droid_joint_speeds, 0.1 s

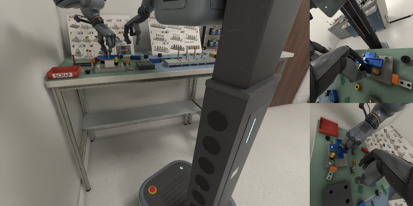R joints 93 60 -98 111 -116 43 -122, 509 -28 987, 0 0 -100, 88 47 0, 36, tips 17 20 124, 26 73 125, 6 73 125, -13 40 66. L joints 65 32 -57 67 105 -105 -111, 556 102 943, 0 -1 -100, 93 37 -1, 7, tips 17 -31 123, 25 -65 124, 6 -44 66, -13 -42 57. Torso joints 711. Base. Camera -277 454 1104, 68 -56 -48, -63 -78 1

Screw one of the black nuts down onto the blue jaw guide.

[0.00, 0.00, 0.00, -0.01, 0.01, -0.01, -0.01, 0.62, 0.000, 0.000, 0.000, 0.000, 0.000, 0.000, 0.000, 0.000, 0.000, 0.000, 0.000, 0.000, -0.09, 0.18, 0.07, 0.14, 0.17, 0.32, 0.63, 0.92, 0.000, 0.030, 0.005, 0.005, -0.033, 0.007, 0.000, 0.000, 0.010, 0.000, 0.000, 0.000, -0.001, 0.000, 0.000, 0.00]
